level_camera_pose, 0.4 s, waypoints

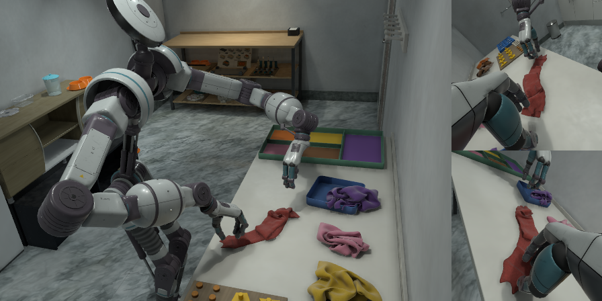R -58 971 1227, 0 100 0, 94 0 35, 32, tips 21 32 153, 30 84 155, 6 84 155. L 211 906 1477, 0 100 0, 43 0 90, 55, tips 21 -20 153, 30 -96 155, 6 -95 155. Base. Camera 1024, -3 45 89, 100 7 0
R485743557500600500594500535032t500500500i500500500m500500500 L553726619500600500543500590055t500500500i500500500m500500500 B500500500

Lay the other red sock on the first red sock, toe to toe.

R485751558500600500597500524032m500501500 L553727619500600500543500590055
